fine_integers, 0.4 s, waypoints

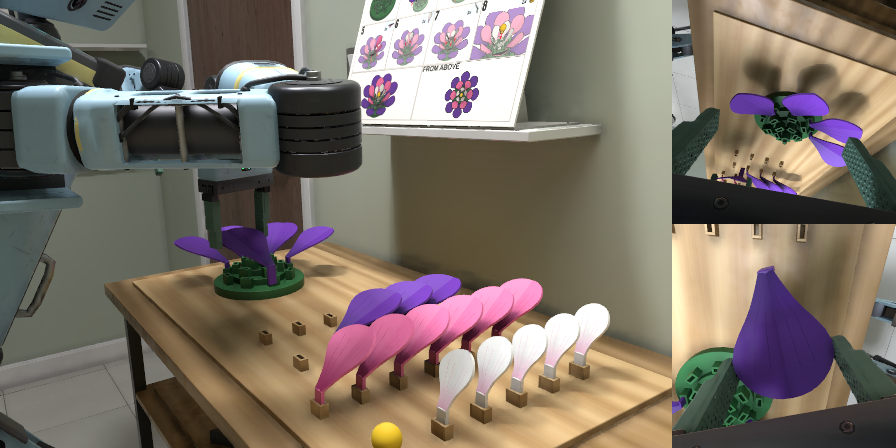R 356 -159 148, -1 3 -100, -96 -29 1, 82. L 401 203 225, 2 -44 -90, 100 8 -2, 110. Base. Camera 3 -1014 351, 52 83 -21, 84 -53 -4
35629,-15944,14771,-25099,18700,416,8217,40077,20302,22515,18799,20488,-4578,11000,0,0,0

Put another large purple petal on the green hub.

33306,-6775,14770,-30538,7380,637,7242,40080,20265,22514,18792,20481,-4586,11000,-34,-39,0
